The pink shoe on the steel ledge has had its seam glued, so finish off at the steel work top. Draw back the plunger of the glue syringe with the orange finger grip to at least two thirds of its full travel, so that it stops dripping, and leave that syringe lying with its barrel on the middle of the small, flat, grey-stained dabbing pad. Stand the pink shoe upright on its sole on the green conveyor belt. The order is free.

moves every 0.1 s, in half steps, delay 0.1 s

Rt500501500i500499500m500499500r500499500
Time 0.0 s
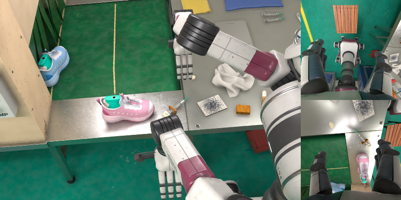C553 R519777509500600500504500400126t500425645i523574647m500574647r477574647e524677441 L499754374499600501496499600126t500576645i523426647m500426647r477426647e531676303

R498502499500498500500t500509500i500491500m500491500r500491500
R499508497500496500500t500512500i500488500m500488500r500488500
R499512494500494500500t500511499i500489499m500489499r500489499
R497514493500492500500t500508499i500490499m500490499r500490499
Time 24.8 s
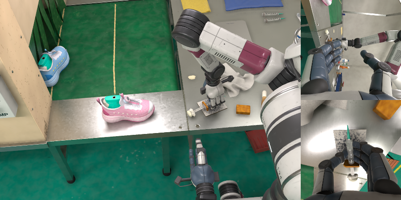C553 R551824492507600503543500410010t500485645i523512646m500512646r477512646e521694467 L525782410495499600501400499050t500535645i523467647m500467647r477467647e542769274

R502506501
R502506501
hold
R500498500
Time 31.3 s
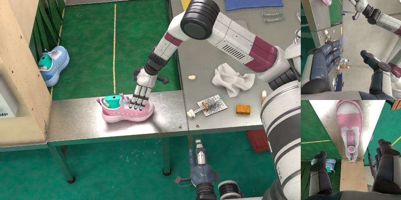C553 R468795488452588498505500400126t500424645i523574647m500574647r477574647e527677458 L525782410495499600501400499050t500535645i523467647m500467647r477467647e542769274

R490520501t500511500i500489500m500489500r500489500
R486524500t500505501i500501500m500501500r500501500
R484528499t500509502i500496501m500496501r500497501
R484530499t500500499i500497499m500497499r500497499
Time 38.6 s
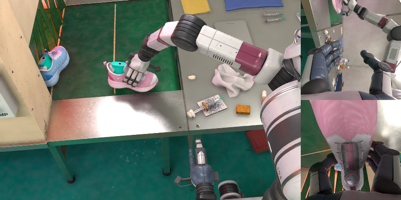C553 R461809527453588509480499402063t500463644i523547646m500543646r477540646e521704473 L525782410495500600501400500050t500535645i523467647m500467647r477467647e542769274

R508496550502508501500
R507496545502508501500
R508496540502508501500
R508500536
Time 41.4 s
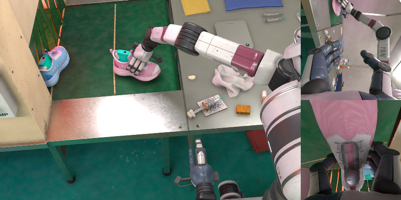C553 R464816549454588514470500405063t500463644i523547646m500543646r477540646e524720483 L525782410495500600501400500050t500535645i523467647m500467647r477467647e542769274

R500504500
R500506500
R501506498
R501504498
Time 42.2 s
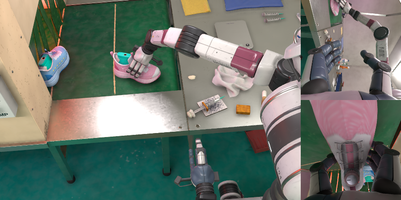C553 R464820549454588514470500405063t500463644i523547646m500543646r477540646e524724483 L525782410495499600501400500050t500535645i523467647m500467647r477467647e542769274

R500496500
hold
hold
hold
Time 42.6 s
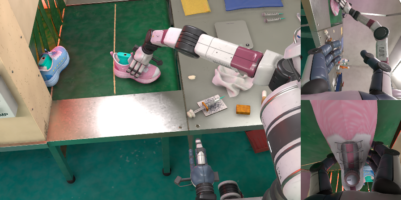C553 R464820549454588514470499405063t500463644i523547646m500543646r477540646e524724483 L525782410495499600501400499050t500535645i523467647m500467647r477467647e542769274

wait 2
R500500500t500529492i500483499m500482498r500483498
Rt500511498i500493500m500493500r500494500
Rt500499500i500501500m500501500r500501500
Rt500498500i500502500m500502500r500502500
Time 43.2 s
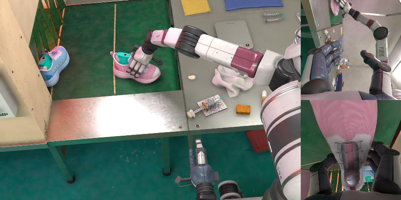C553 R464820549454588514470499405065t500461644i523548646m500544647r477540647e524724484 L526782410495499600501400499050t500535645i523467647m500467647r477467647e542769274

Rt500497500i500503500m500503500r500503500
Rt500497500i500504500m500504500r500504500
Rt500485500i500510500m500510500r500510500
Rt500478500i500518500m500518500r500518500
Rt500477500i500518500m500516500r500519500
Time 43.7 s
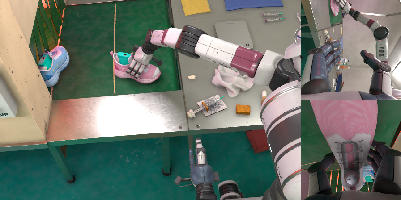C553 R464820549454588514470500405081t500453645i523556647m500552647r477548647e524724483 L525782410495499600501400499050t500535645i523467647m500467647r477467647e542769274

Rt500483500i500509500
Rt500491500i500500499m500503500
Ri500495500
Rt500499500
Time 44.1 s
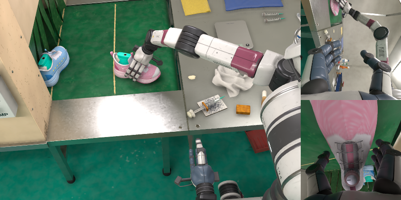C553 R464820549454588514470500405113t500434645i523567647m500565647r477564647e524724483 L525782410495499600501400499050t500535645i523467647m500467647r477467647e542769274

hold
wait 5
R502500501
hold
hold
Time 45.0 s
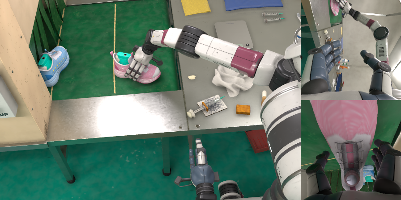C553 R464820549454588514470500405114t500433645i523565647m500565647r477564647e524724483 L525782410495499600501400499050t500535645i523467647m500467647r477467647e542769274

hold
R506490499
R511480498
R515470495
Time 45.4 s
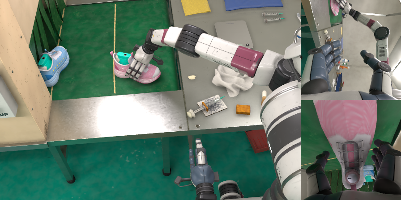C553 R465819549454588514470500405114t500433645i523565647m500565647r477564647e524723483 L525782410495499600501400499050t500535645i523467647m500467647r477467647e542769274

R519464493
R521458492
R524452492
R526448493
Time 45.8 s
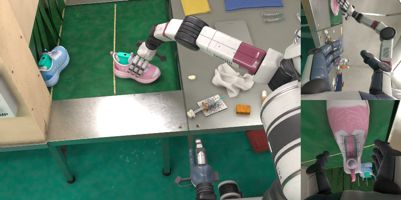C553 R469811547454587514470500405114t500433645i523565647m500565647r477564647e524712482 L525782410495499600501400499050t500535645i523467647m500467647r477467647e542769274

R527446491
R530446490
R530444490
R529444492e516442489
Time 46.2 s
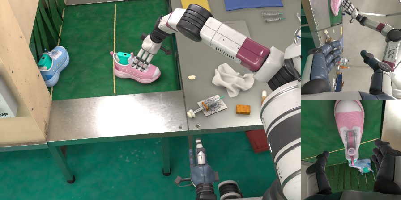C553 R475799545454587514470500405114t500433645i523565647m500565647r477564647e526699480 L525782410495499600501400499050t500535645i523467647m500467647r477467647e542769274

R529446492
R527448491
R525452490
R523456491
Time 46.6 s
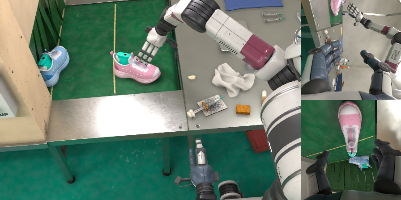C553 R481787544454587514470500405114t500433645i523565647m500565647r477564647e530687477 L526782410495499600501400499050t500535645i523467647m500467647r477467647e542769274

R520462494
R517468496
R514476497
R508488498
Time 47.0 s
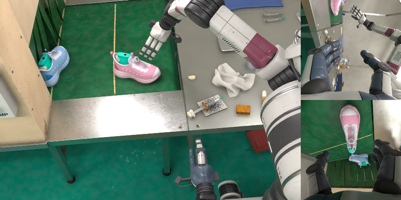C553 R486780542454588514470500405114t500433645i523565647m500565647r477564647e532680474 L526782410495499600501400499050t500535645i523467647m500467647r477467647e542769274

hold
hold
hold
hold
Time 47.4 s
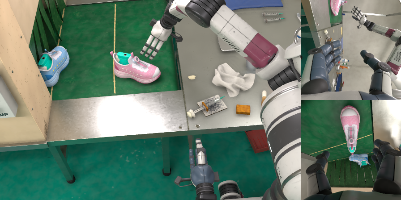C553 R486779542454588514470500405114t500433645i523565647m500565647r477564647e533679474 L525782410495499600501400499050t500535645i523467647m500467647r477467647e542769274

hold
hold
hold
hold
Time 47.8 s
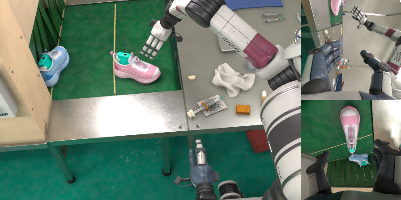C553 R486779542454588514470500405114t500433645i523565647m500565647r477564647e533679474 L525782410495499600501400499050t500535645i523467647m500467647r477467647e542769274

done
